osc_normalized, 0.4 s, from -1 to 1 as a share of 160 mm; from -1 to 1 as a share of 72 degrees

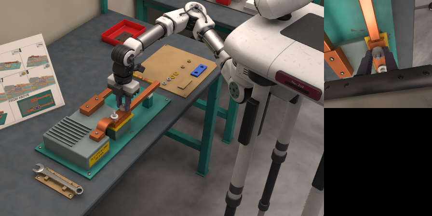R 582 275 972, 0 0 -100, -98 -18 0, 27. Base. Camera -383 1175 2044, 51 -59 -63, -73 -68 5

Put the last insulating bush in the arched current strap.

[0.001, 0.000, -0.038, 0.000, 0.000, 0.000, 0.28, 0.000, 0.000, 0.000]
